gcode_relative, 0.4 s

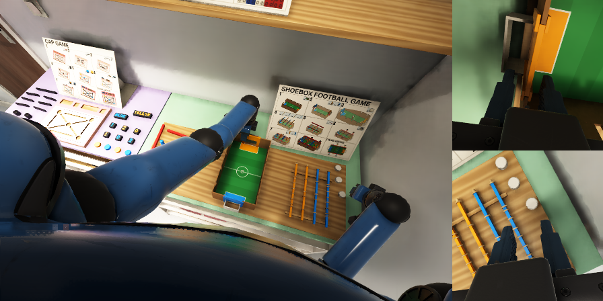R 428 -383 195, 47 -15 -87, -31 -95 0, 32. L 632 80 79, 0 0 -100, -100 2 0, 32. Base. Camera 93 18 909, 46 13 -88, 28 -96 0

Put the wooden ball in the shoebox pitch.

T2 G91 G1 X-12.3 Y25.4 Z32.1 A0.0 B-0.1 C10.6 S32.1
